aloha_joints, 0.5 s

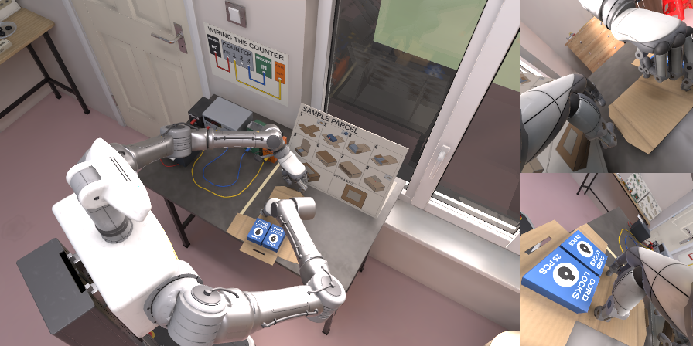R joints 48 23 -73 87 76 -47 -55, 539 70 17, 16 8 -98, -39 92 2, 46, tips 12 8 133, 16 93 135, 7 48 80, -10 43 71. L joints 44 31 -48 70 91 -56 -60, 675 117 48, 2 -14 -99, -14 98 -14, 24, tips 15 -23 122, 17 -79 124, 6 -47 80, -11 -44 71. Torso joints 807. Base. Camera 51 -558 1463, 33 47 -82, 79 -62 -4
[0.771, 0.547, -0.833, 1.219, 1.586, -0.973, -1.043, 0.23, 0.015, -0.023, 0.122, 0.017, -0.079, 0.124, 0.006, -0.047, 0.080, -0.011, -0.044, 0.071, 0.844, 0.396, -1.267, 1.511, 1.333, -0.827, -0.967, 0.45, 0.012, 0.008, 0.133, 0.016, 0.093, 0.135, 0.007, 0.048, 0.080, -0.010, 0.043, 0.071, 0.807, 0.000, 0.000, 0.000]

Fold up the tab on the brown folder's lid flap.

[0.666, 0.691, -0.829, 1.430, 1.576, -0.923, -0.959, 0.24, 0.015, -0.023, 0.122, 0.017, -0.079, 0.124, 0.006, -0.047, 0.080, -0.011, -0.044, 0.071, 0.852, 0.423, -1.258, 1.561, 1.350, -0.848, -0.966, 0.40, 0.013, 0.012, 0.133, 0.018, 0.091, 0.135, 0.007, 0.047, 0.080, -0.010, 0.043, 0.071, 0.808, 0.000, 0.000, 0.001]
